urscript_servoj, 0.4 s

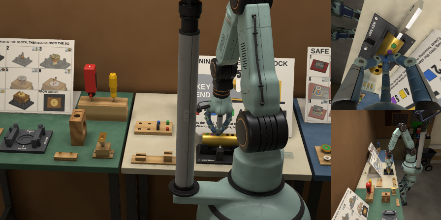R joints -16 20 134 -1 21 17, 329 102 94, 0 1 -100, 100 1 0, 7, tips 0 -11 146, 11 6 146, -9 5 146. Torso joints 318. Base. Camera -1268 193 1163, 85 5 -53, 7 -100 1
servoj([-0.2852, 0.3490, 2.3434, -0.0182, 0.3736, 0.2897])
rq_move(243)
set_thumb([0.000, -0.011, 0.146])
set_index([0.011, 0.006, 0.146])
set_middle([-0.009, 0.005, 0.146])
set_torso([0.318])
set_base([0.000, 0.000, 0.0000])

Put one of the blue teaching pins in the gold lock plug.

servoj([-0.2851, 0.3572, 2.3441, -0.0190, 0.3644, 0.2899])
rq_move(255)
set_thumb([0.000, -0.003, 0.141])
set_index([0.000, -0.002, 0.139])
set_middle([0.004, -0.001, 0.138])
